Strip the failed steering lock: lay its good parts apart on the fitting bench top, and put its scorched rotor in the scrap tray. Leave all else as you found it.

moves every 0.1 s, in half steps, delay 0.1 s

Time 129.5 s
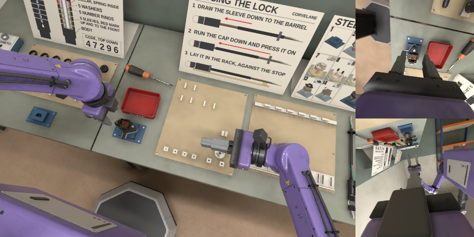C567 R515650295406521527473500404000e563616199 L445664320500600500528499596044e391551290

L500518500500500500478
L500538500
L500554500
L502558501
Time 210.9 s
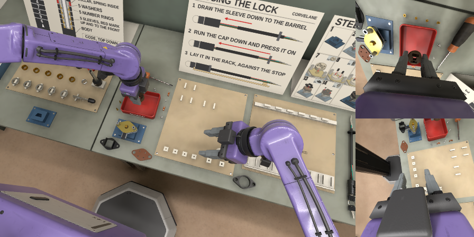C567 R517654295438577518528500596051e564610202 L464679344500600500528500596035e399578318

L500572500
L500558500
L500540500
L500522500
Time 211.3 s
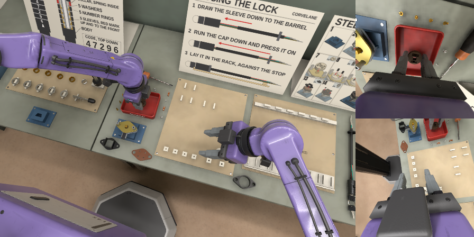C567 R517654295438577518528500596051e564610202 L464691344500600500528500596035e403584320

hold
hold
hold
hold
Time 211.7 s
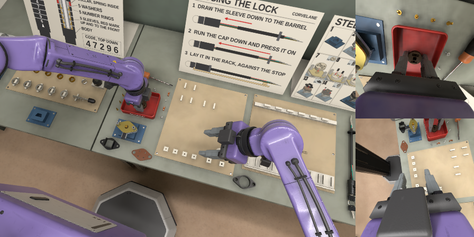C567 R517654295438577518528500596051e564610202 L464694344500600500528500596035e404586320

L500500500500500500514
L500500500500500500508
hold
hold
R489504504500500497505 L500484500
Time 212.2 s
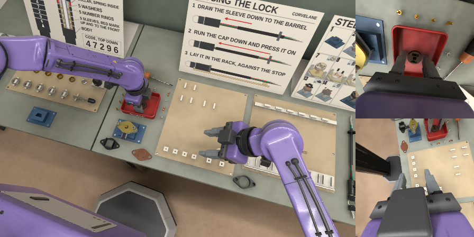C567 R517654295438577518528500596051e564610202 L464694344500600500528500596043e404586320

R470510509497500490500 L500456500
R444520519495500483500 L497428500e473464492
R418526529493500477500 L496412499
R402532537492500471500 L484414495
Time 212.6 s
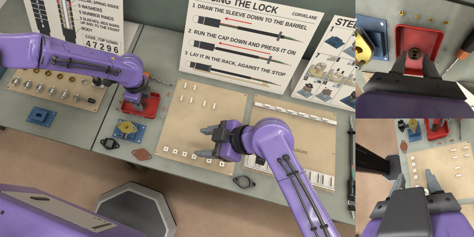C567 R511657297443581516528500596056e563601209 L464686344500600500528500596043e400580319

R395534539492500468500 L463424489
R392536539491502467500 L439442480
R391534541492502468500e423404648 L422460473
R389534540492500468500 L413472471
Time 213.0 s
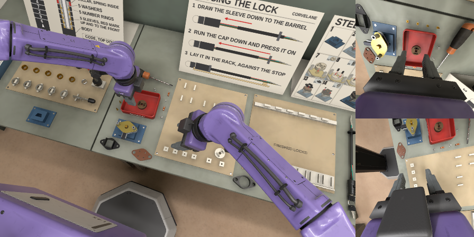C567 R496662303457590512528501596056e558586226 L459675342501600500528499596043e394573316

R389534540492500468500 L408478471
R389534540492500468500 L408478471
R389534540492500468500 L408478468499498502500e416472474
R390536538492500468500 L408478468
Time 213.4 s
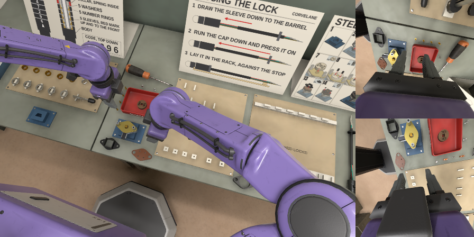C567 R478668310476597506528501596056e539572252 L444670337501600500528499596043e380566312

R390536538492502468500 L408480468
R404540534494502472500e360514580 L411480470
R428550527496500479500e395528562 L418482471
R456554516499500489500 L432484476
